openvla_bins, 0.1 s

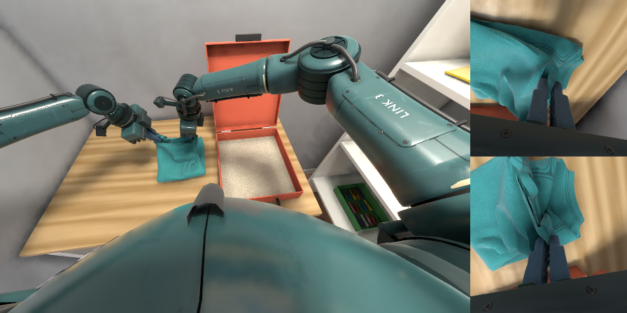R -170 -82 580, -25 40 88, -7 -91 40, 5. L -286 -69 572, 25 34 91, -19 -90 39, 5. Base. Camera 534, 0 -60 -80

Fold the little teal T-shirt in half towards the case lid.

127 128 134 131 129 128 10 128 127 135 129 130 126 16 128 128 128
